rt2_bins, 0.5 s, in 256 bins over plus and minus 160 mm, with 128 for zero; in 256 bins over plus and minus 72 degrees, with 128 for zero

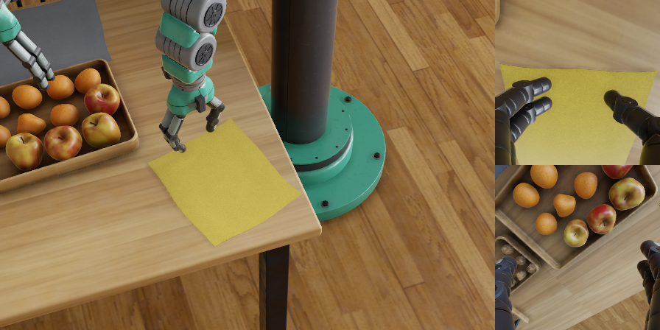R 706 -433 233, 0 0 -100, 9 100 0, 126, tips 0 -75 146, 12 74 147, -12 74 147. L 633 -126 42, 1 -1 -100, -72 70 -1, 55, tips 0 37 145, 12 -35 147, -12 -35 147. Camera 1632 198 1259, -61 -13 -78, -19 98 -2

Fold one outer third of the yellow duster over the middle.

0 128 128 128 128 128 128 0 128 128 128 128 128 128 128 128 128 128 127 114 128 128 128 143 128 128 128 128 128 128 128 128 128
